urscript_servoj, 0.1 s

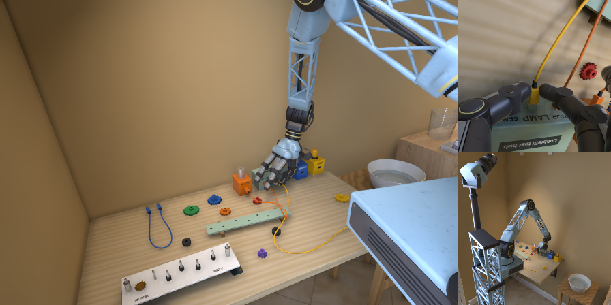R joints -29 53 -23 106 58 43 -150, 658 206 48, -11 29 -95, -39 87 31, 9, tips 0 -16 174, 30 95 176, 0 16 178, -30 94 176. Torso joints 586. Camera -198 491 610, 90 -9 -43, -14 -99 -7
servoj([-0.5018, 0.9221, -0.3933, 1.8421, 1.0196, 0.7518, -2.6265])
rq_move(241)
set_thumb([0.000, -0.016, 0.174])
set_index([0.030, 0.095, 0.176])
set_middle([0.000, 0.016, 0.178])
set_ring([-0.030, 0.094, 0.176])
set_torso([0.586])

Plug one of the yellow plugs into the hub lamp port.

servoj([-0.5052, 0.9234, -0.4010, 1.8406, 1.0242, 0.7573, -2.6303])
rq_move(255)
set_thumb([0.000, 0.007, 0.164])
set_middle([0.000, -0.020, 0.159])
set_ring([-0.030, 0.094, 0.177])
